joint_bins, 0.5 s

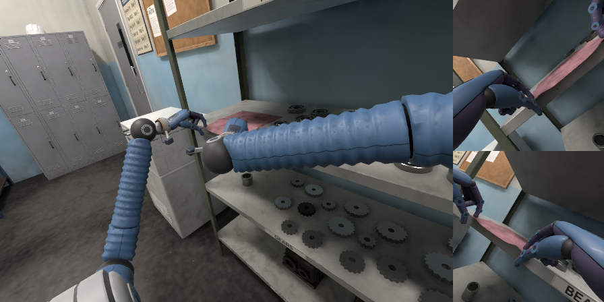R joints 118 -20 -97 93 -163 77 -64, 547 568 976, 54 52 -66, 67 21 71, 9, tips 17 26 144, 15 64 142, 6 35 80, -9 31 70. L joints 8 47 57 114 74 -63 -14, 545 779 976, 72 0 -69, -69 0 -72, 8, tips 17 -26 144, 15 -63 142, 6 -35 79, -9 -32 69. Torso joints 189. Camera 147 80 1254, 52 73 -44, 75 -64 -16

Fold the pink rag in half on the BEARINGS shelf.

129 128 126 128 123 128 130 6 127 129 128 128 127 129 128 127 128 128 128 128 132 122 127 128 130 137 121 0 127 118 128 128 134 127 128 128 127 128 128 128 128
